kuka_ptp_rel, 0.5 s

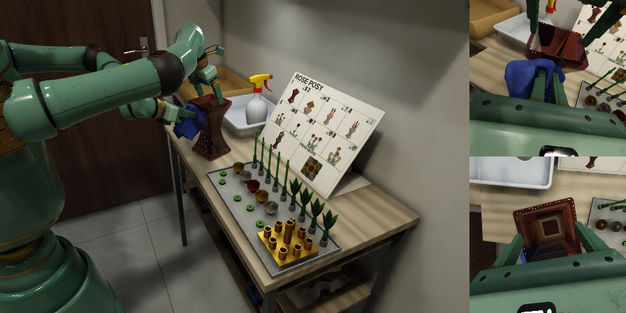R joints 104 9 -91 61 -129 95 -160, 659 -46 1020, 34 3 -94, 8 -100 0, 94. L joints 93 1 -104 96 57 -116 145, 576 -42 978, 91 8 -41, 9 -100 0, 11. Torso joints 294. Base. Camera 102 -850 1393, 54 65 -53, 77 -64 1

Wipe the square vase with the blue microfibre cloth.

R: PTP_REL {A1 -0.09, A2 -0.12, A3 -0.02, A4 -0.22, A5 -0.01, A6 -0.08, A7 -0.07}
L: PTP_REL {A1 -1.42, A2 -4.71, A3 -2.41, A4 -9.07, A5 -3.89, A6 6.77, A7 -2.60}
L: GRIP(6.6)
